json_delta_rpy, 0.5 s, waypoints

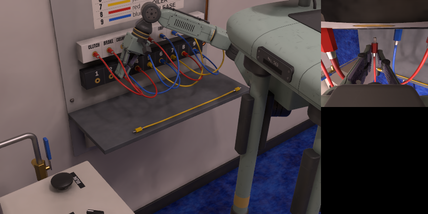R 697 320 959, -3 48 -88, 23 -85 -48, 14. Base. Camera -605 658 1637, 80 -30 -53, -35 -94 -1

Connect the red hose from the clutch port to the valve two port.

{"arm": {"position": {"x": 1.8, "y": 14.4, "z": -24.6}, "rotation": {"roll": 0.1, "pitch": -0.1, "yaw": -0.1}, "grip": 0.00}, "base": {"forward": 0.1, "left": 0.1, "turn_left": 0.0}}
